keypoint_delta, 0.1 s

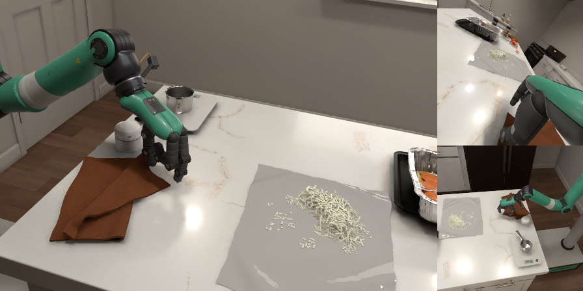R -79 503 701, 2 100 -2, 76 -3 -65, 38, tips 21 18 153, 21 98 155, 9 54 93. Camera 544, 4 53 85, 100 -7 0

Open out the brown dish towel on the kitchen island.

R499501494496500506502501498t500500500i500500500m500500500
